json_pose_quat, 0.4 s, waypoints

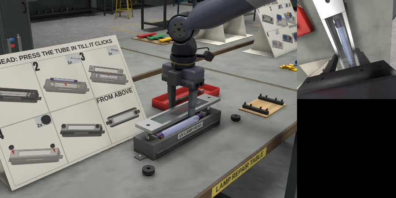R 519 -178 939, 0 0 -100, -76 65 0, 59. Base. Camera 548 700 1316, 7 -93 -37, -100 -7 0
{"arm": {"position": [0.519, -0.178, 0.939], "rotation": [0.001, 0.420, -0.908, -0.002], "gripper": 0.059}, "base": [0.000, 0.000, 0.000]}

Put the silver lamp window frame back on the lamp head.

{"arm": {"position": [0.519, -0.179, 0.931], "rotation": [0.001, 0.419, -0.908, -0.002], "gripper": 0.052}}
